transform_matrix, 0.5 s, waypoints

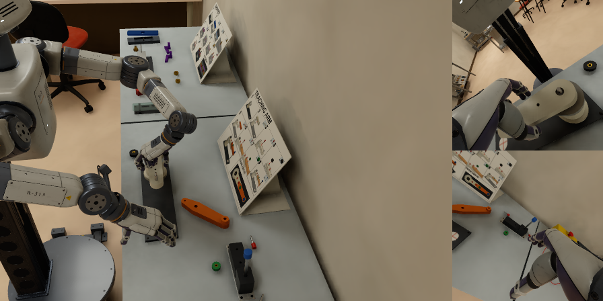R 407 -467 267, 0 0 -100, 100 0 0, 96, tips 15 -12 123, 21 106 124, 4 106 125, -13 107 122, -28 104 102. L 441 -49 129, 1 4 -100, 100 1 1, 66, tips 15 -6 125, 24 -87 126, 7 -87 126, -10 -41 61, -22 -39 55. Base. Camera 431 -1119 1119, 18 73 -65, 98 -20 6
right matrix: 0.000 1.000 0.000 0.407 1.000 0.000 0.000 -0.467 0.000 0.000 -1.000 0.267; gripper: 0.096; thumb: 0.015 -0.012 0.123; index: 0.021 0.106 0.124; middle: 0.004 0.106 0.125; ring: -0.013 0.107 0.122; little: -0.028 0.104 0.102
left matrix: -0.013 1.000 0.012 0.441 0.999 0.013 0.040 -0.049 0.040 0.013 -0.999 0.129; gripper: 0.066; thumb: 0.015 -0.006 0.125; index: 0.024 -0.087 0.126; middle: 0.007 -0.087 0.126; ring: -0.010 -0.041 0.061; little: -0.022 -0.039 0.055
base: 0.000 0.000 0.000

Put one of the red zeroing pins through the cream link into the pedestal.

left matrix: -0.013 1.000 0.012 0.442 0.999 0.013 0.040 -0.049 0.040 0.013 -0.999 0.164; gripper: 0.065; thumb: 0.015 -0.007 0.125; middle: 0.007 -0.087 0.125; ring: -0.010 -0.041 0.064; little: -0.021 -0.038 0.058
